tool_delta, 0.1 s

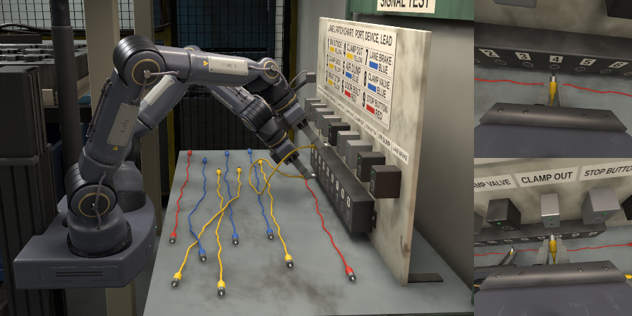R 203 337 1298, 64 77 2, 4 0 -100, 14. L 198 468 1456, 64 77 3, 4 0 -100, 14. Base. Camera 532, 0 28 96, 100 0 0

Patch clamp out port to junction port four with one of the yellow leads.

R514501512500500500487 L513501513500500500486 B500500500
